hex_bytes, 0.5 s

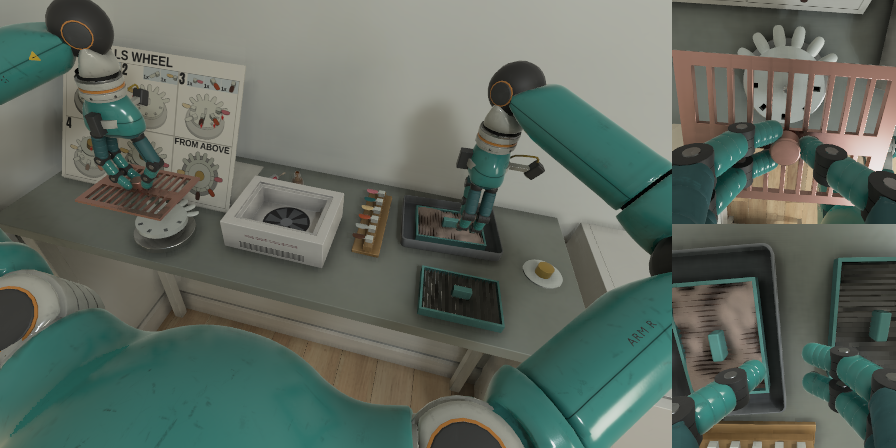R 261 419 503, 1 100 1, -19 1 -98, 26, tips 0 -22 146, 12 21 147, -12 21 146. L -319 379 516, 0 100 0, 97 0 -24, 11, tips 0 18 145, 12 -9 146, -12 -11 146. Base. Camera 1326, 4 67 74, 100 -6 0

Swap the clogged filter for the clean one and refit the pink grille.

853BAC84F8067FF837CAF800800800800800800800800800800800800800800800FFF800800800800800800800800800800800800
